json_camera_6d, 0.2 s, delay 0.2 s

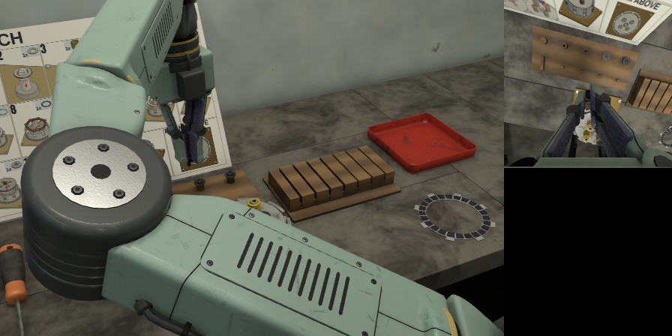R -96 -27 743, 2 83 56, 82 -34 46, 6. Base. Camera 538, -3 -82 -57
{"arm": {"position": [-0.096, -0.027, 0.743], "rotation": [-0.570, -0.449, 0.688, 0.821, -0.337, 0.461], "gripper": 0.006}, "base": [0.000, 0.000, 0.000]}

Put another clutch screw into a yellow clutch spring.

{"arm": {"position": [-0.082, -0.018, 0.728], "rotation": [-0.791, -0.326, 0.517, 0.611, -0.457, 0.646], "gripper": 0.006}, "base": [0.000, 0.000, 0.000]}
